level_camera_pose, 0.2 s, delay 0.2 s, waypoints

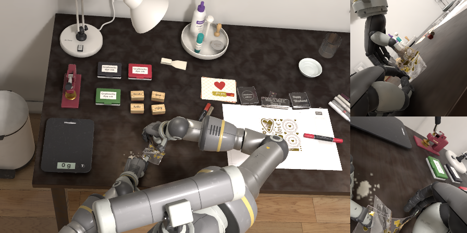R 112 1569 950, 4 100 -4, -75 6 66, 36, tips 12 15 104, 18 64 105, 3 64 105, -10 64 102, -24 65 92. L 79 1615 866, 14 90 41, -28 43 -86, 0, tips 27 -65 79, 24 -92 101, 5 -33 54, -8 -32 50, -18 -32 46. Camera 2360, 10 82 56, 99 -12 0
R528892488504600496425506566036t500500500i500500500m500500500r500500500l500500500 L520904466514590541472543414000t500500500i500500500m500500500r500500500l500500500

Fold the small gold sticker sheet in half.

R529893488509599486445517582032t500501500i500498500m500498500r500498500 L520905466513591540472542414000t499503502i500503502m499500500l500501501
